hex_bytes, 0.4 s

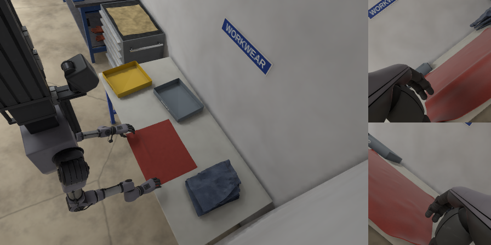R 32 1592 562, 39 87 29, 71 -49 50, 52, tips 15 13 124, 23 80 125, 5 80 125, -14 80 121, -35 80 109. L -184 1591 953, 45 87 19, -80 49 -35, 52, tips 15 -13 124, 24 -80 125, 5 -80 125, -14 -81 122, -35 -81 109. Base. Camera 2415, 13 81 57, 99 -16 0

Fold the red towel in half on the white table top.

7FC8117D58008008007598008008008008008008008008008008008008008008007FB7F07E480080080076D800800800800800800800800800800800800800800800800800800
